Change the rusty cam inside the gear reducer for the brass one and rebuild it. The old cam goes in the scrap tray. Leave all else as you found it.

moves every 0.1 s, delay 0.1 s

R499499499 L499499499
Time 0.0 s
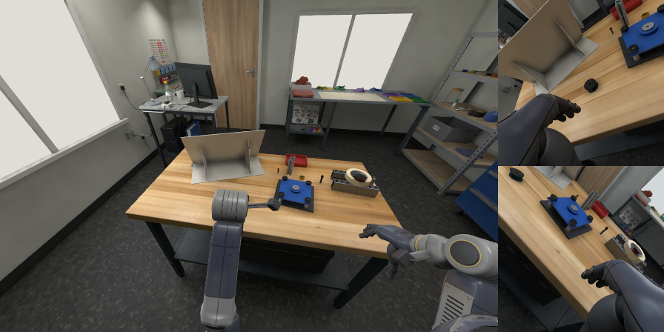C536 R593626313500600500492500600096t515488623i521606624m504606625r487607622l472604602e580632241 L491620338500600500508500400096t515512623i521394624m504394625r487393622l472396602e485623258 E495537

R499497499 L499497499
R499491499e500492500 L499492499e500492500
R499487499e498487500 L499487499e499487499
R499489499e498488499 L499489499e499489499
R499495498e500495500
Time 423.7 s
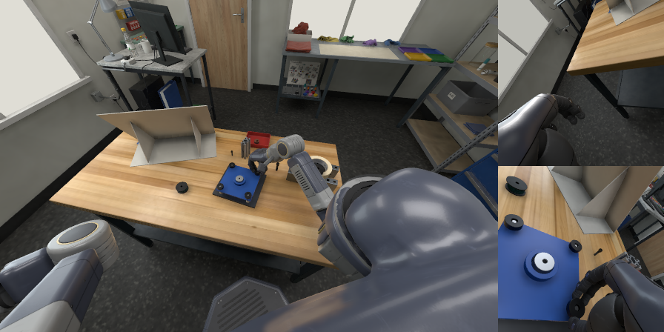C549 R509643365500600500435500576021t513527624i523563625m507562625r490542557l479541552e565626289 L350622255500600500550500414073t515497625i524409626m506409626r490460566l479461560e416594274 E470550

R498499497500558500500
R498499498501559500500e481497526
R498499498501559499500
R498499498501550499500
R497498499501532500500
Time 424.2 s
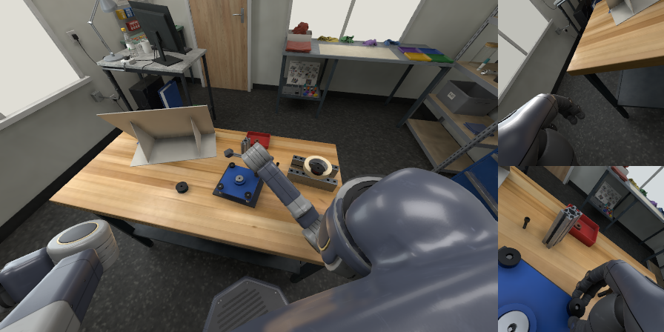C549 R509643365500600500539500592021t514527624i523564625m506562625r490542556l478542551e552627295 L350622255500600500550500414073t515497625i524409626m506409626r490460566l479461560e416594274 E470550

R499499499500518500500t503510498i499493498m500492497r499501500
R500499498499513499500
R500499498499512499500
R499499498500512500500e484500502
R499498498500513501500e470506490
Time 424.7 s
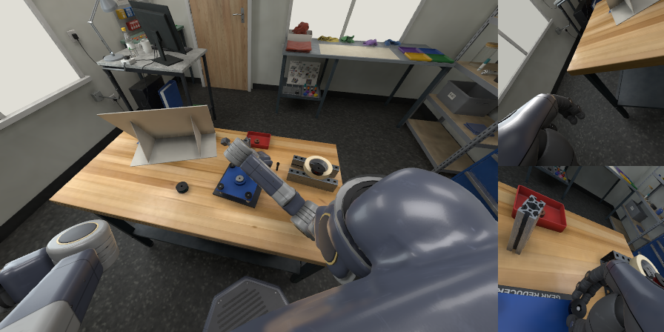C549 R509642365500600500572500570021t516528624i523562625m506564626r490543556l478542551e546624303 L351622255500600500550500414073t515497625i524409626m506409626r490460566l479461560e416594274 E470550

R499499497500513500500t501510498i500496499e462508484
R500499497500513499500e462505485
R501499497500515499500e461501486
R501500497500516499500e460498488
R501500496499517500500t500508498m500489496e462495491
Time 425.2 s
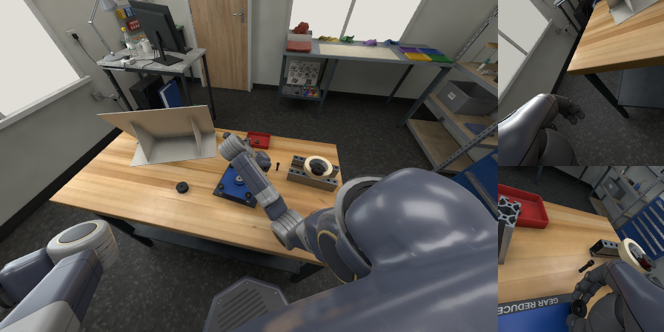C549 R509642365499600501587500550020t516528624i524561625m506565626r490543556l478542551e528627296 L351623255500600500550500414073t515497625i524409626m506409626r490460566l479461560e417594274 E470550

R501500496499518500500e464492494
R500501496499514499500e472492496
R499501496499507499500e486495498
hold
hold
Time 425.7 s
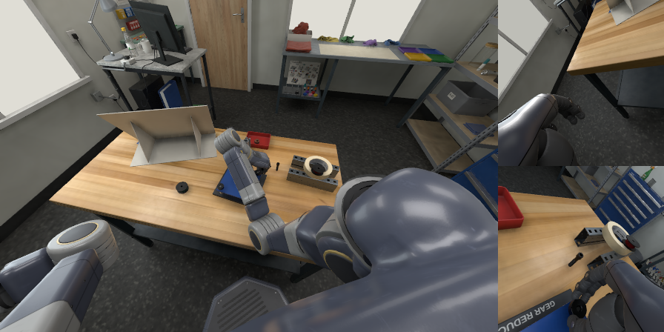C549 R509642365500600501596500527020t515528624i524561625m507565626r490543556l478542551e513624293 L351623255500600500550500414073t515497625i524409626m506409626r490460566l479461560e417594274 E470550

hold
R499500497t501505499i499498500m500494498
R499499497t500501500i500499500m500499500
Rt500498500i500501500m500501500
R499498497t500497500i500502500m500502500
R499489497t500496500i500503499m500503499e487496498
R501479498500497500500t500493500i499508499m500507499r500499502l500499501e479493495
